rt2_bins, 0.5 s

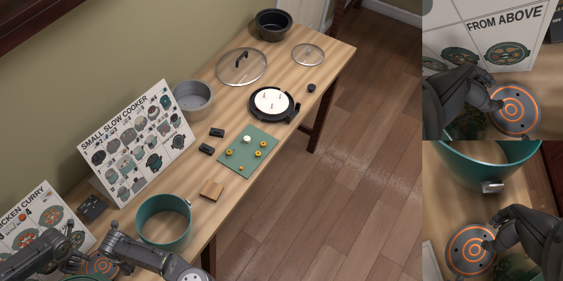R 572 84 60, 14 59 -80, -9 -80 -60, 37, tips 12 14 104, 18 65 105, 4 64 105, -11 65 102, -23 67 92. L 584 200 59, 1 -61 -79, -9 -79 60, 38, tips 13 -14 104, 18 -65 106, 3 -65 106, -10 -65 102, -23 -67 92. Base. Camera 38 -189 1399, 60 -4 -80, -7 -100 0

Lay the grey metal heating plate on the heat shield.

0 129 132 107 130 128 126 136 128 128 128 128 128 128 128 128 128 128 128 128 128 128 128 128 123 108 128 128 128 134 128 128 128 128 128 128 128 128 128 128 128 128 128 128 128 128 128 128
